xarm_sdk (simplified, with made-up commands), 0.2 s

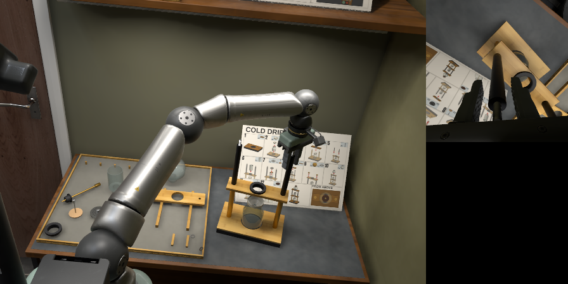R 489 -483 1103, 0 0 -100, -63 78 0, 34. Base. Camera -553 -210 1910, 81 -2 -59, 4 -100 8
arm.set_servo_cartesian([489.0, -482.8, 1103.0, -179.8, 0.2, -141.1])
arm.set_gripper_position(266)
base.move(0.0, 0.0, 0.0)

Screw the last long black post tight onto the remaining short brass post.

arm.set_servo_cartesian([488.0, -482.5, 1104.0, -179.6, -0.2, -116.1])
base.move(0.0, 0.1, 0.0)
